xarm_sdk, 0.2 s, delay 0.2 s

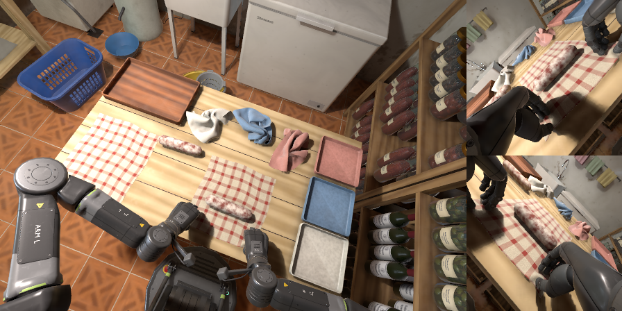R 334 -119 16, 4 1 -100, 96 26 4, 12, tips 15 30 125, 21 58 126, 4 58 125, -13 59 122, -27 61 109. L 336 94 16, 4 -1 -100, -96 26 -4, 14, tips 14 -29 125, 21 -58 126, 4 -58 126, -12 -58 122, -28 -59 109. Base. Camera 272 -4 858, 39 5 -92, 33 -94 9
right.set_servo_cartesian([334.2, -119.5, 16.0, 177.5, 0.1, 105.2])
right.set_gripper_position(109)
right.move_thumb(14.7, 30.5, 124.6)
right.move_index(20.8, 58.0, 125.6)
right.move_middle(3.8, 57.6, 125.4)
right.move_ring(-12.7, 58.7, 121.8)
right.move_little(-27.2, 60.9, 109.0)
left.set_servo_cartesian([335.6, 94.1, 16.4, -177.5, 0.0, -105.3])
left.set_gripper_position(122)
left.move_thumb(14.2, -29.0, 125.2)
left.move_index(20.9, -57.9, 125.7)
left.move_middle(4.2, -57.6, 125.5)
left.move_ring(-12.5, -58.2, 121.8)
left.move_little(-28.1, -59.5, 109.4)
base.move(0.0, 0.0, 0.0)

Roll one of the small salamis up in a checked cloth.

right.set_servo_cartesian([336.2, -119.6, 13.5, 177.3, 0.1, 105.1])
right.set_gripper_position(0)
right.move_thumb(14.6, 39.7, 124.7)
right.move_index(20.8, 48.5, 124.8)
right.move_middle(3.8, 49.6, 125.5)
right.move_ring(-12.7, 49.6, 121.9)
right.move_little(-27.2, 52.9, 109.1)
left.set_servo_cartesian([338.4, 94.1, 13.0, -177.1, 0.1, -105.3])
left.set_gripper_position(0)
left.move_thumb(15.4, -38.6, 124.6)
left.move_index(21.0, -48.7, 124.9)
left.move_middle(4.1, -48.6, 125.6)
left.move_ring(-12.5, -49.2, 121.8)
left.move_little(-28.0, -49.8, 109.5)
base.move(-0.1, 0.0, 0.0)
